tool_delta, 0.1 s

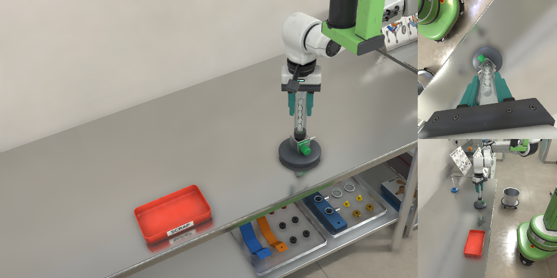R 158 697 902, 0 100 0, -98 0 20, 33. Base. Camera 856, -8 65 76, 99 12 0

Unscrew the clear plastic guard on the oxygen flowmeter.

R500500499500500477491 B500500500
